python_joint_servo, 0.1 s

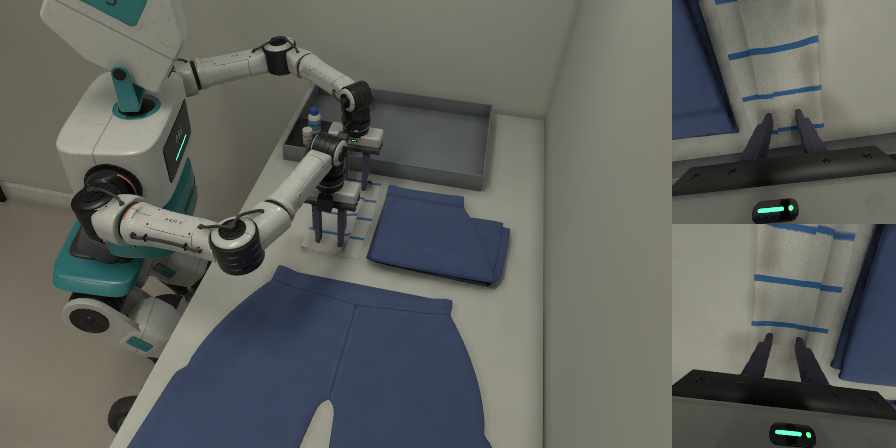R joints 96 24 -88 88 -85 94 -14, 489 -91 15, 0 0 -100, 98 -22 0, 42. L joints 97 22 -90 74 -85 93 -51, 544 115 15, 1 0 -100, -98 22 -1, 42. Torso joints 193. Base. Camera 540 -1089 1009, -3 72 -69, 100 4 1
right.servo_j([1.669, 0.426, -1.534, 1.534, -1.487, 1.648, -0.238])
right.gripper.move(0.042)
left.servo_j([1.686, 0.384, -1.579, 1.288, -1.479, 1.630, -0.887])
left.gripper.move(0.042)
torso.move(0.193)
base.move(0.000, 0.000, 0.000)

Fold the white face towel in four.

right.servo_j([1.664, 0.425, -1.537, 1.526, -1.489, 1.646, -0.245])
left.servo_j([1.683, 0.381, -1.581, 1.281, -1.481, 1.628, -0.890])
